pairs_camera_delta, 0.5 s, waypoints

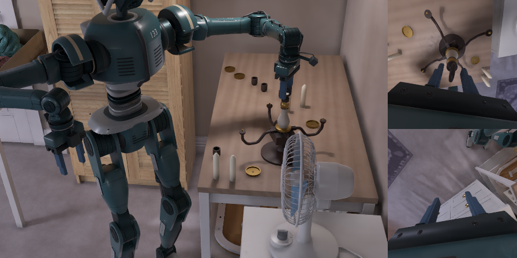R -355 104 1442, 10 86 49, 58 -45 68, 60. L 327 -130 1747, 3 84 54, -53 47 -70, 40. Base. Camera 1940, -3 -84 -54

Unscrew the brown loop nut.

L: position x=+0 y=+0 z=+0 rotation rx=+0.0 ry=-0.3 rz=-0.2 grip=-11 | base forward=+0 left=+0 turn_left=+0.0
